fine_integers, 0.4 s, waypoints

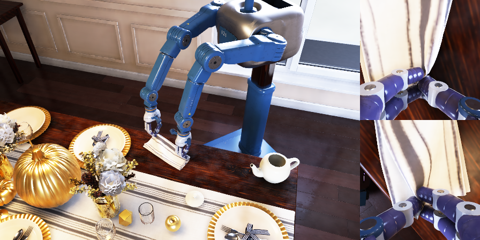R 619 20 51, 3 17 -98, 98 18 6, 0, tips 0 -6 147, 12 5 148, -12 6 148. L 542 209 32, 2 1 -100, -93 -35 -2, 0, tips 0 7 146, 12 -4 147, -12 -4 148. Camera 1003 1125 1220, -32 -66 -68, -89 46 -2
61948,1962,5062,-19412,-23428,-2323,0,0,-575,14677,1152,473,14763,-1151,575,14783,54240,20917,3179,-25701,17736,-169,0,0,689,14648,1152,-405,14728,-1151,-432,14787

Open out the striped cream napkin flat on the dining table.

61995,1953,5040,-19419,-23419,-2295,0,0,1007,13882,1151,-783,14191,-1151,-707,14208,54268,20931,3147,-25704,17740,-165,3171,0,2626,14484,1151,-2469,14590,-1152,-2466,14612
